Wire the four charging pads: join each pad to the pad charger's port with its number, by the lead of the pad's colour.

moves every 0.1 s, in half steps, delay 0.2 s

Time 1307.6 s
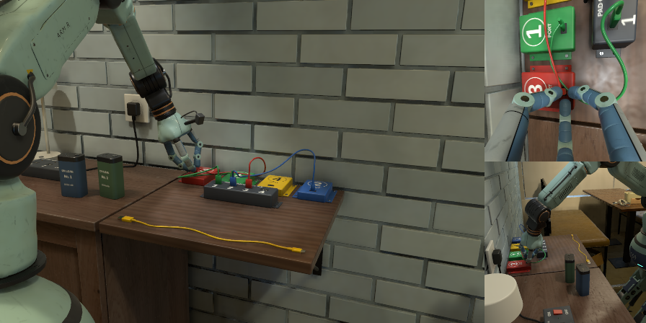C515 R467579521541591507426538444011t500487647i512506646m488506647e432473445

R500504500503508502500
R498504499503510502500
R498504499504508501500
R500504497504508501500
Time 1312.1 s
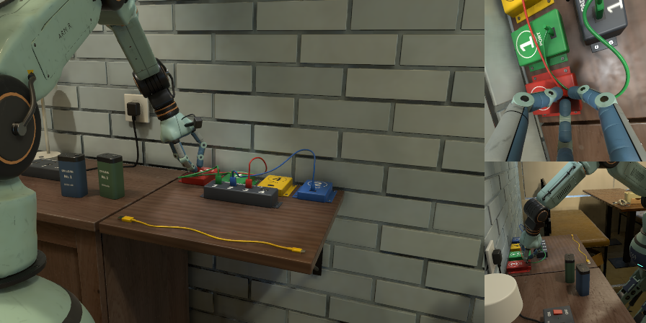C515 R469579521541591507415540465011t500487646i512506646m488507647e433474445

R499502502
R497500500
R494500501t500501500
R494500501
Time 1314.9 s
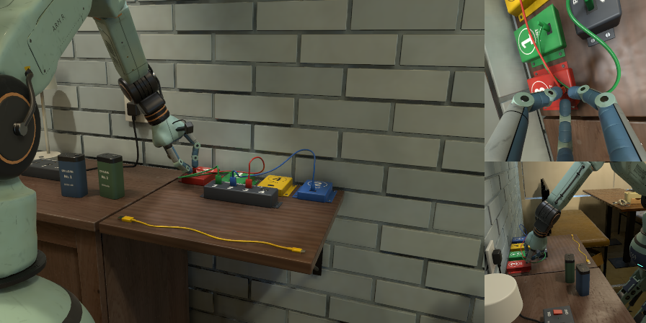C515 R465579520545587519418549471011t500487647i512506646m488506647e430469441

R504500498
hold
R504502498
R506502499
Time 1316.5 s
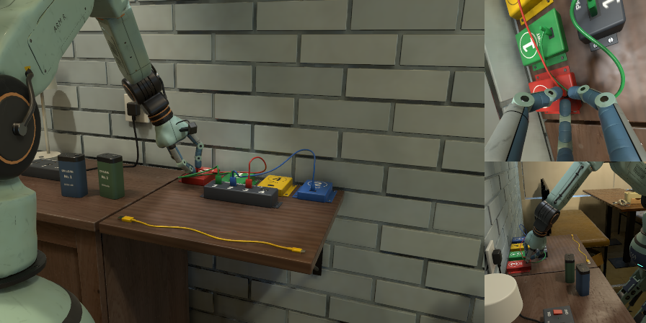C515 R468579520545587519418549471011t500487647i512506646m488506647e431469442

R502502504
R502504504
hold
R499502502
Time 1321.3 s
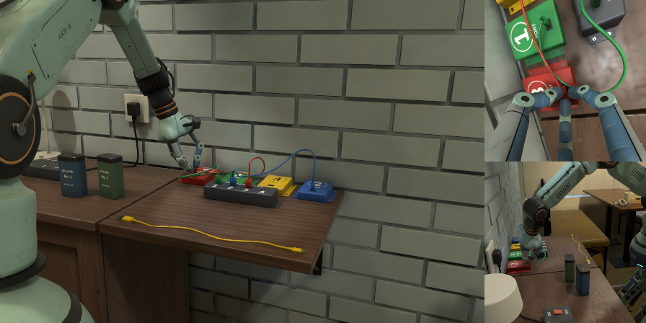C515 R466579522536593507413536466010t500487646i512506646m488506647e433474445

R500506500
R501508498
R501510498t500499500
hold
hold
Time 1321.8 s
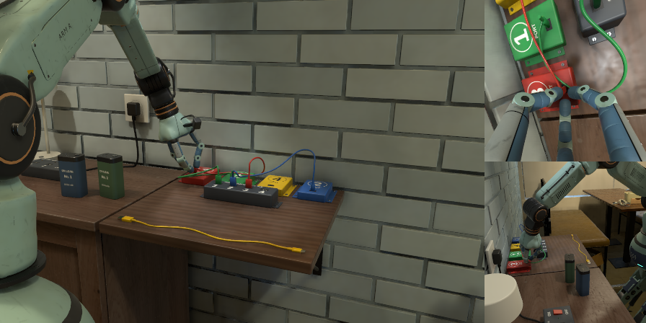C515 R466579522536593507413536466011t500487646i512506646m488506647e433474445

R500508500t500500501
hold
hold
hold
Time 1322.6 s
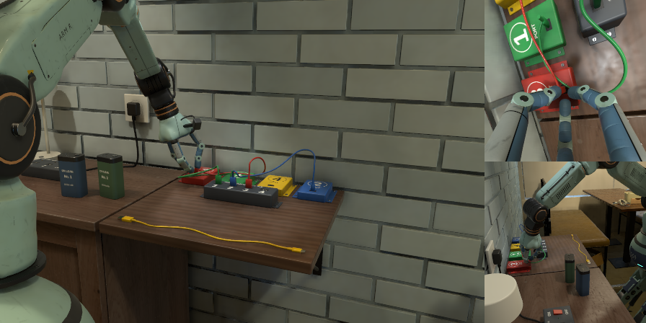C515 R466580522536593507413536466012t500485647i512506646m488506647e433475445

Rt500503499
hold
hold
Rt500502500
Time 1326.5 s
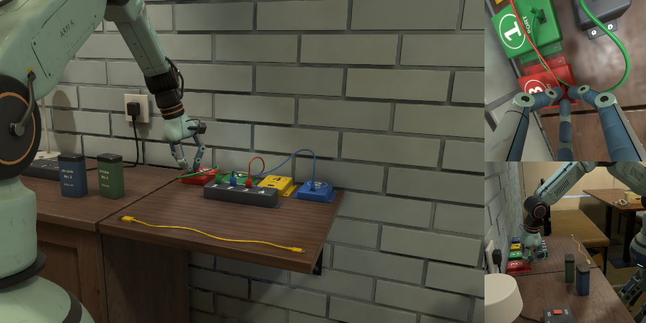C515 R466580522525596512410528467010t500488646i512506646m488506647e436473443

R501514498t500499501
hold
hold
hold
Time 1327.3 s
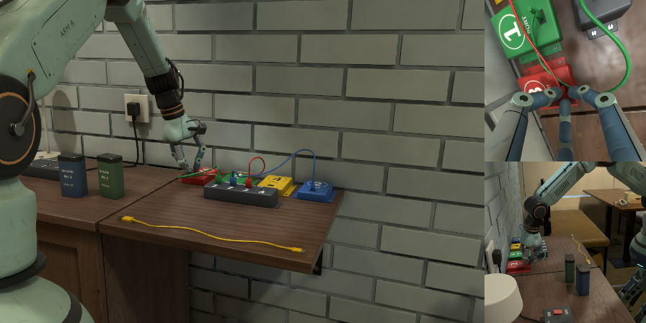C515 R466581522526596512410528467011t500487646i512506646m488506647e436473443

hold
hold
R501510498
R501500498
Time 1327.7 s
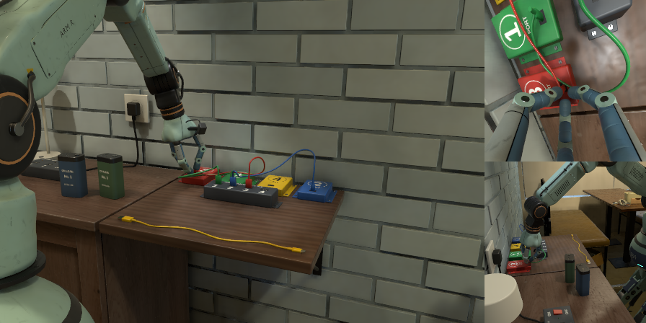C515 R466581522526596513410529467011t500487647i512506646m488506647e436473443

R500486500
R498470499
R500460500498498506500t500500499
R502458501495498511500
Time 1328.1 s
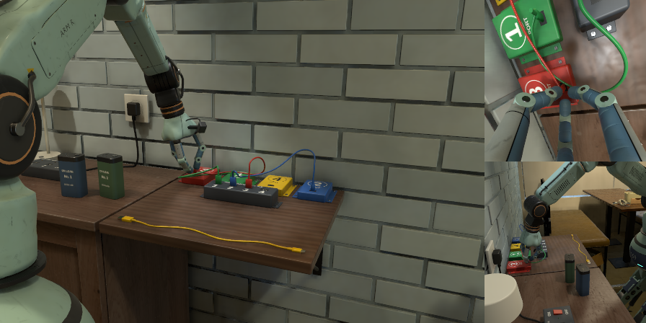C515 R466578522525596512410528467011t500486648i512506646m488506647e436471442

R506460499490498517500t500500499
R506464499489496522500
R504466498488496523500
R504468495489496522500
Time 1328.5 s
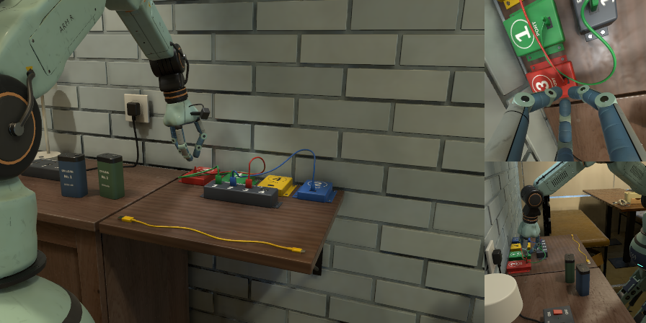C515 R466569522516599507408517464011t500487647i512506646m488506647e439470441

R504476495493496517500
R502484497495498511500
R501490498
R501498498499500502500
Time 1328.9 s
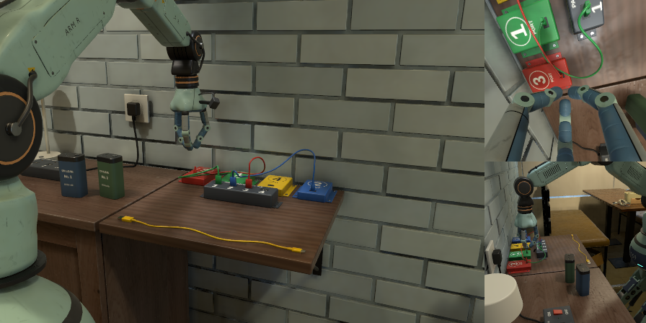C515 R467563521501600501408502461011t500487647i512506646m488506647e442472441

hold
hold
R500500497500506500500t500494500i505503500m495503500
R498500496499514502500t500493500i506504500m494504500
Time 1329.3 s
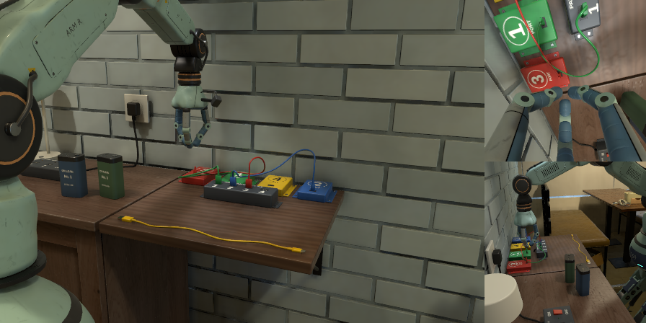C515 R467562520500600500408500461011t500487647i512506646m488506647e443472441

R496498492499524502500
R497498488499532502500
R493498485502534501500
R493496485502532501500
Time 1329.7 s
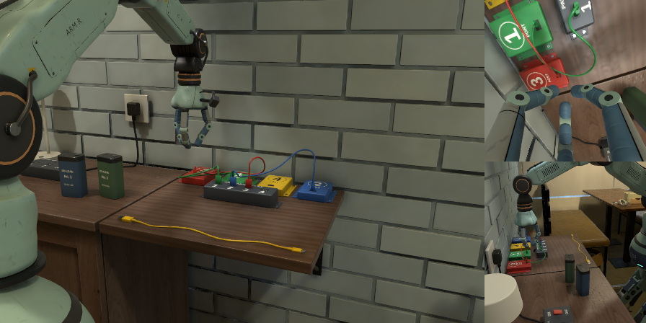C515 R466562519499600500403499474024t500480647i517510646m483510647e442471440

R493496483499532502500
R493500483499534502500
R495498484499534502500
R495498484499534502500
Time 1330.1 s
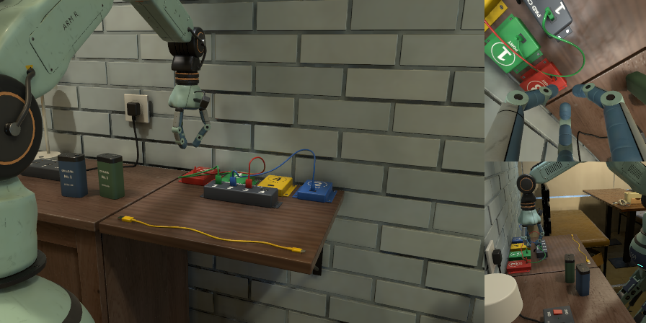C515 R465562515498600500400498499025t500480647i518510646m482510647e442467438

R495498484499534502500
R493498485499532502500
R492500484499532502500
R493498483500534503500
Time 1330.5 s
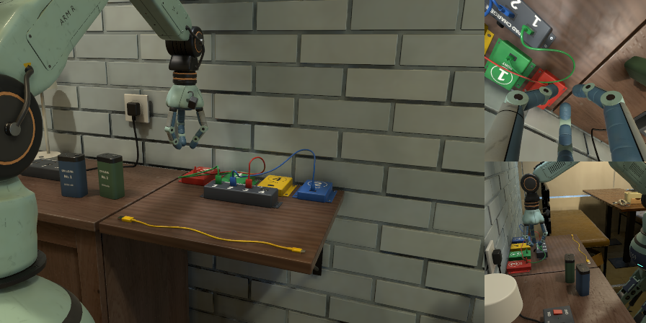C515 R463561512497600500403497525025t500480647i518510646m482510647e441464435

R493498483500534503500
R493500483499532502500
R493500483499532502500
R493502483499534502500
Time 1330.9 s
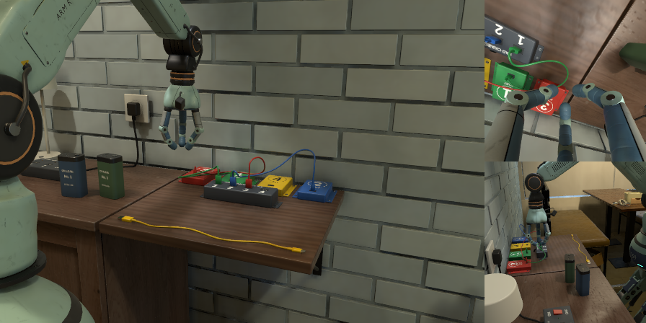C515 R462561508496600501413495549025t500480647i518510646m482510647e440460432

R493502483499532502500
R491500481499532502500
R492500480498534503500
R494500481496532505500
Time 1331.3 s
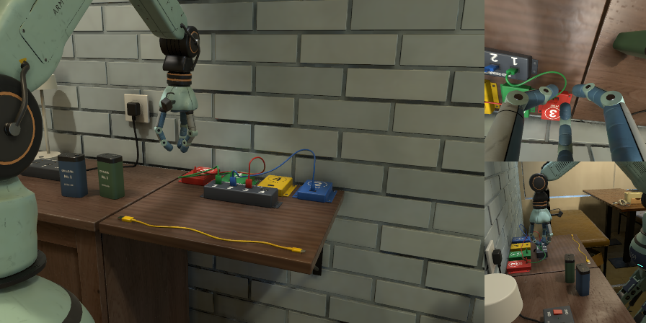C515 R460561504495600502428495569025t500480647i518510646m482510647e439457429

R494500481496532505500
R491502481496532505500
R491504479497532508500
R491502479497532508500
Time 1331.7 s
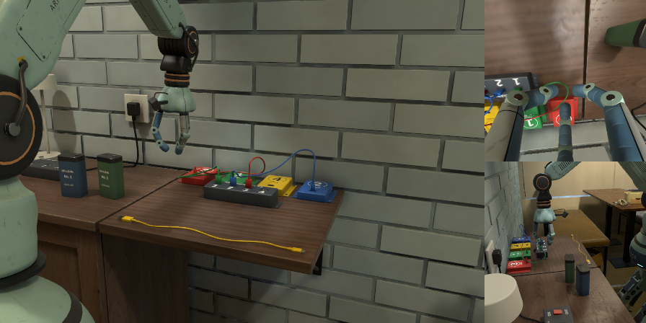C515 R458561500492600501448495585025t500480647i518510646m482510647e439455427

R491504479495532506500
R491504479495534506500
R491504479495534506500
R494504478496532505500
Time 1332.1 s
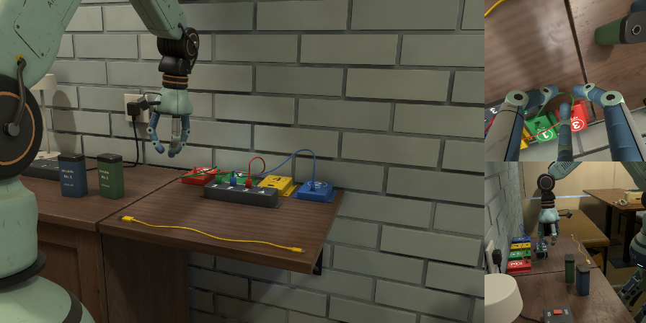C515 R456562495487599501471495596025t500480647i518510646m482510647e439453425

R494504478496532505500
R492504477495532506500
R489504477495532506500
R489506477496532505500
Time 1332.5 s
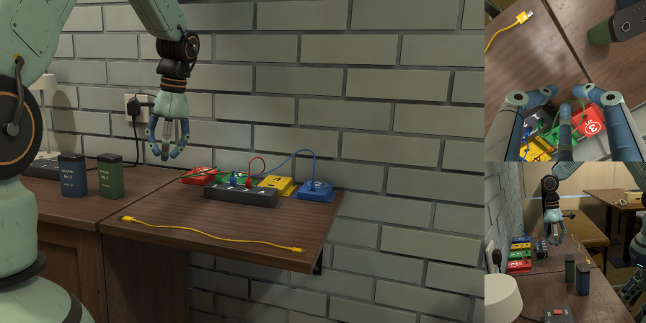C515 R454563490484599502496497600025t500480647i518510646m482510647e439451422

R490506476498532506500
R492506474497532508500
R492506477495532506500
R491508479495532506500
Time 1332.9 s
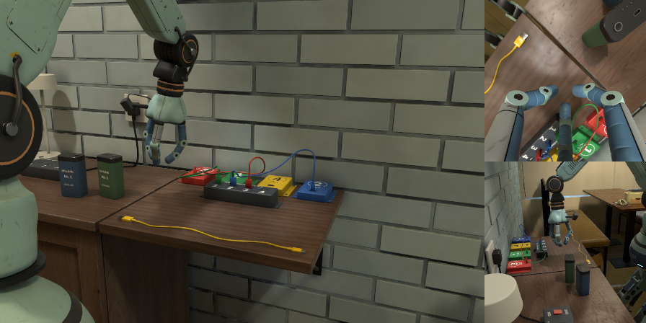C515 R452564485480598505521500598025t500480647i518510646m482510647e439448419

R491508479496532505500
R489508477496532505500
R489508477495534506500
R491510479495532506500
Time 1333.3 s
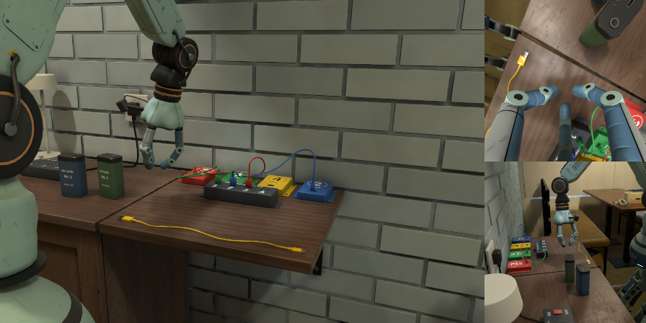C515 R450566480477597507544504589025t500480647i518510646m482510647e438446416

R493508483495532506500
R493506483495532506500
R494508481494530508500
R494508481491530509500
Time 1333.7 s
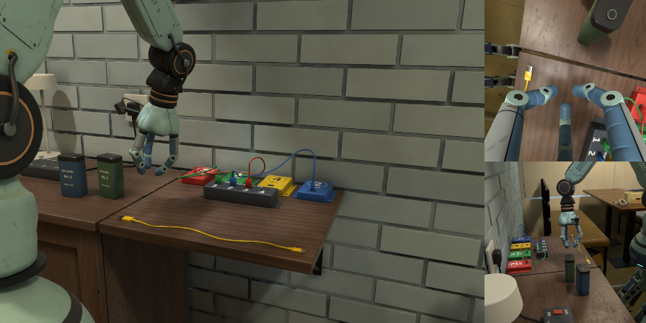C515 R447568476475596510565510575025t500480647i518510646m482510647e438445414

R492508480489530509500
R491510481490530510500
R494512481490530510500
R494510481490532510500
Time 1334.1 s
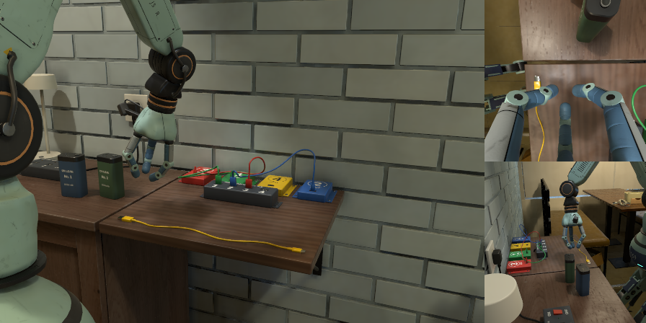C515 R446569472471595510580519557025t500480647i518510646m482510647e439445413

R491510481489532509500
R491512481490530507500
R495512484491530509500
R496512482490530510500
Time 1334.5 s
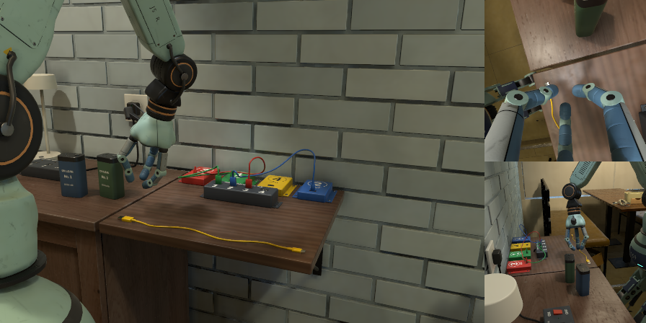C515 R444572468466594510589529535025t500480647i518510646m482510647e440445413

R494514481490530510500
R493516483491530509500
R492516484491530509500
R493516483489530509500
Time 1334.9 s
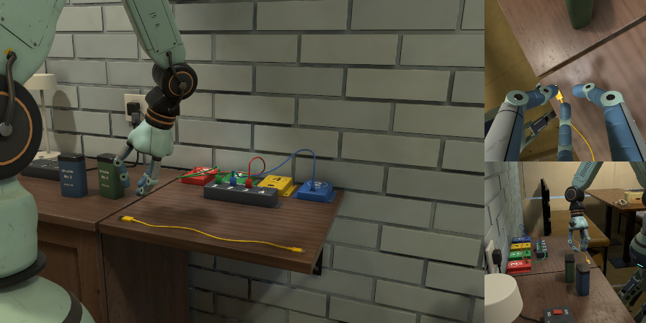C515 R442575464462592512592537511025t500480647i518510646m482510647e441446414

R495516484489530509500
R495514484491528509500
R495508489495518506500
hold
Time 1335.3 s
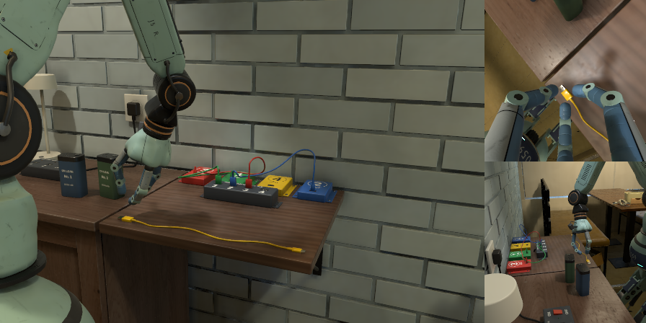C515 R441578460459590514589543487025t500480647i518510646m482510647e443447415

hold
hold
R499506494496510502500
R497510488494520505500
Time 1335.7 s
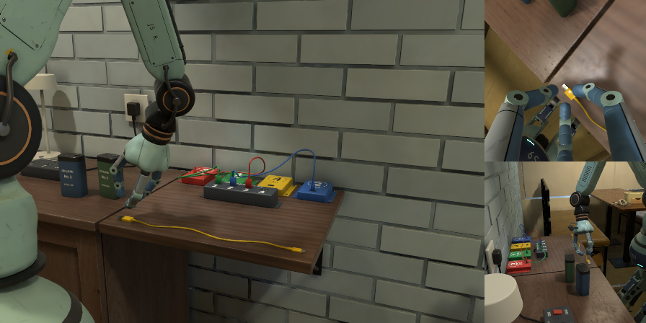C515 R440579459458589515588545481025t500480647i518510646m482510647e443447415

R497510488494520505500
R499506492495514504500
R498504496
hold
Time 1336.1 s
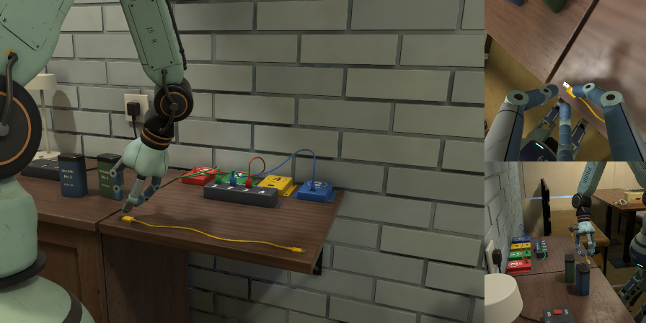C515 R440581457457589517583546468025t500480647i518510646m482510647e444447415

hold
hold
R499504502
R499508502
R499514502
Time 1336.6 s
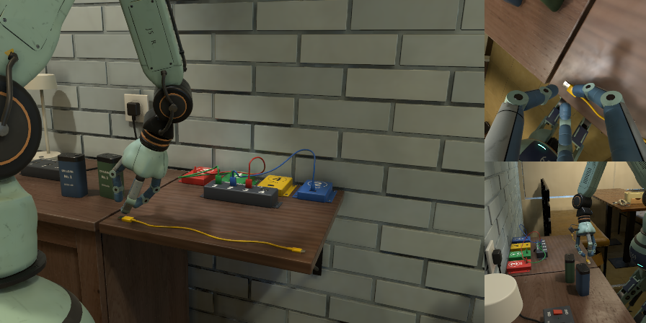C515 R439581457457589517582546468025t500480647i518510646m482510647e445448415

R499520502
R497518500502500501500
R496516502
R499512502
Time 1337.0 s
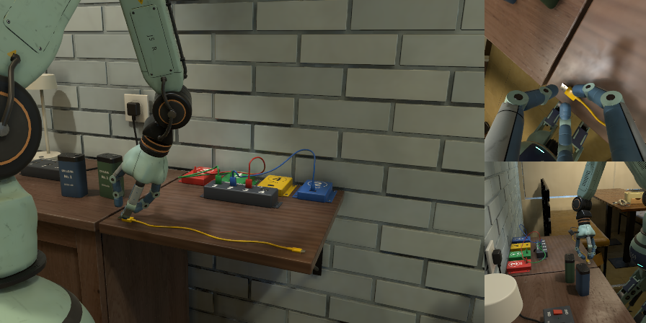C515 R439585457456588517582547468025t500480647i518510646m482510647e446450418

R499508502
hold
R500502500
hold
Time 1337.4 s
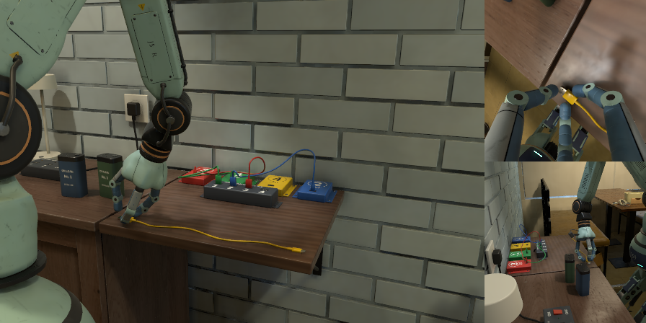C515 R439587458456588517582547468025t500480647i518510646m482510647e447451420

hold
R498502499t500501500
Rt500505498i494497497m506496497
Rt500503500i498498500m502499500
Rt500506498i493496497m507496497
Rt500511495i487492493m513492493
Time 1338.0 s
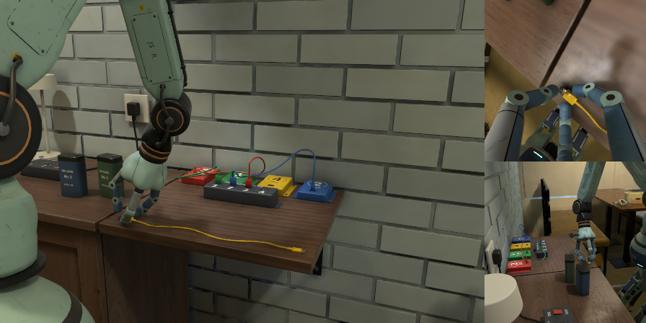C515 R439587457456588517582547468020t500482646i515509645m485509645e447452420

Rt500499501i501501501m499501501
Rt500500502i504503502
Rt500496502i500503501m500503501
Rt500504498i494498498m506498498
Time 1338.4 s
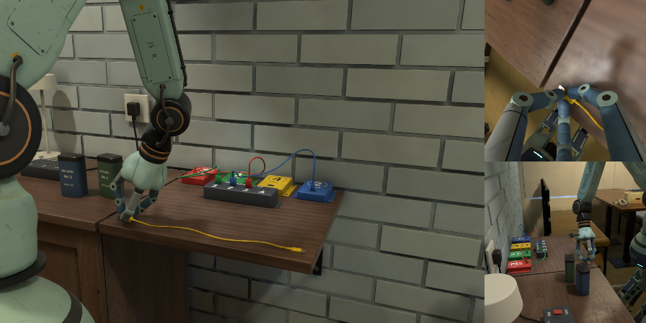C515 R439587457456588517582547468011t500488645i512506644m488505644e447452420

Rt500503498i494497498
Rm505497498
Rt500502500i495498498m505498498
R497502500t500502499i494498497m506498497
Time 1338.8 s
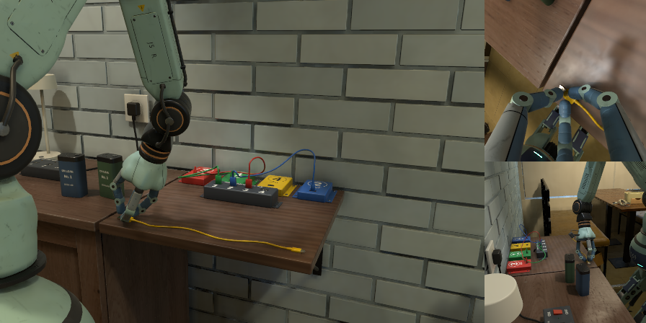C515 R439587457456588517582547468009t500489644i512506645m488505645e447451420

Rt500503499i493497497m507498497
Ri492497496m508497496
R500500500t500502499m508498496
hold
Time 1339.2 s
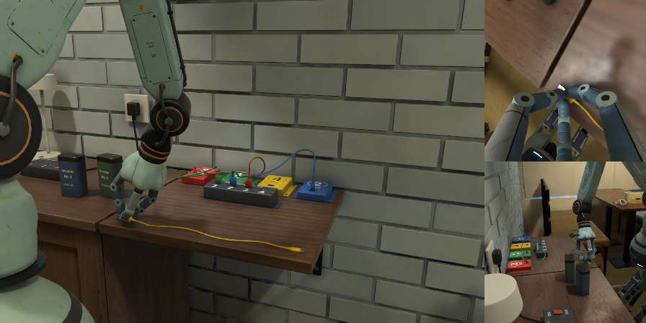C515 R438587458456588517582547468007t500491643i512504645m488504645e447452420

hold
hold
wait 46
R506500499
R514498498500498500500
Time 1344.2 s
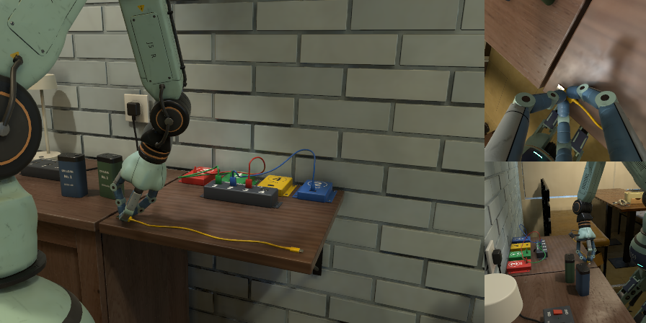C515 R438587458456588517582547468006t500493643i512504644m488503644e447452420

R521498495500496500500
R525498493500494500500
R527500493500494500500
R527500493500496500500
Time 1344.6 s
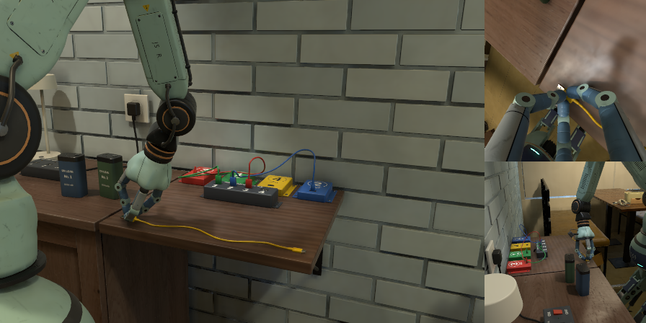C515 R442587456456588516583547470006t500493643i512504644m488503644e449452419

R527500493500496500500
R527500493500496500500
R527500493498496499500
R525500493498496499500
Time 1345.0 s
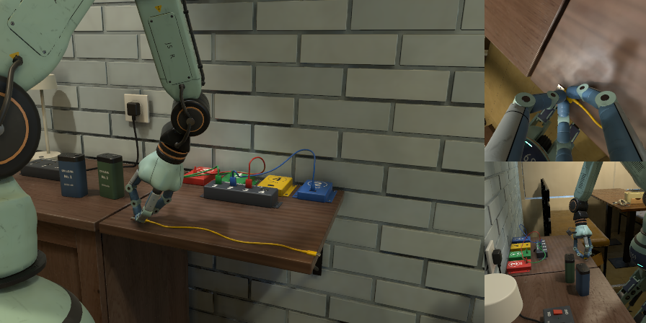C515 R448587455455588515584547473006t500493643i512504644m488503644e452453419

R516500495500496500500
R511500498
R506500499
hold
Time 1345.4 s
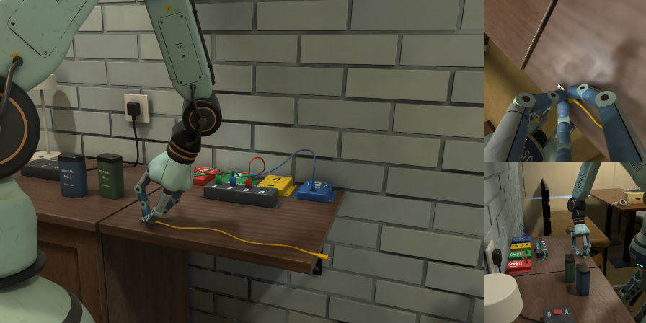C515 R453587454455588513585547475006t500493643i512504644m488503644e454453418

R500500500
hold
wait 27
R507500497
R515500496
